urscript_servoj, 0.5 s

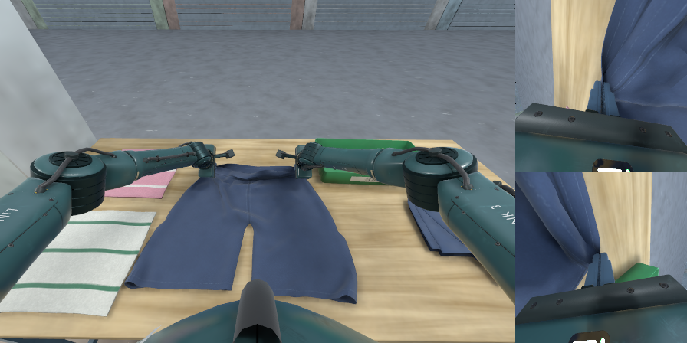R joints 79 14 -115 47 -118 33 -29, 717 -156 825, 65 1 -76, 76 -2 65, 2. L joints 77 16 -111 47 61 -33 -34, 721 171 827, 65 -1 -76, -76 1 -65, 4. Torso joints 411. Base. Head 0 42. Camera 113 0 1346, 74 0 -67, 0 -100 0
servoj([1.3739, 0.2475, -2.0009, 0.8268, -2.0620, 0.5780, -0.5019]) # right
rq_move(251) # right
servoj([1.3508, 0.2791, -1.9323, 0.8179, 1.0617, -0.5831, -0.5895]) # left
rq_move(246) # left
set_torso([0.411])
set_base([0.000, 0.000, 0.0000])
set_head([-0.0013, 0.7339])

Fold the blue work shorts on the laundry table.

servoj([1.3718, 0.2463, -2.0011, 0.8241, -2.0628, 0.5761, -0.5018]) # right
rq_move(247) # right
servoj([1.3799, 0.3085, -1.9194, 0.8527, 1.0802, -0.6053, -0.6156]) # left
rq_move(182) # left
